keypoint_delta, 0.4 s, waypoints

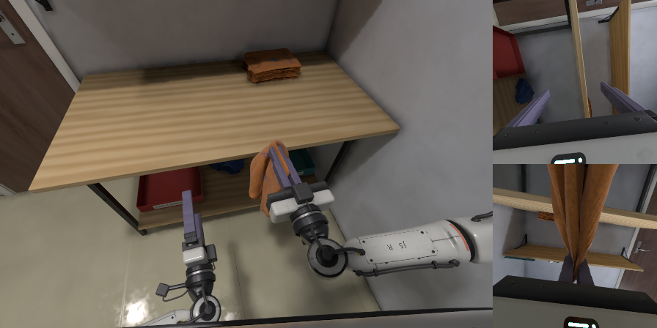R 74 394 348, -26 -1 97, -97 0 -26, 8. L -155 554 278, -25 1 97, -1 -100 0, 128. Base. Head -3 52. Camera 1294, 0 78 62, 100 0 0

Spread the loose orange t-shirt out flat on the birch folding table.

R500500500496500499504500501 B500500500
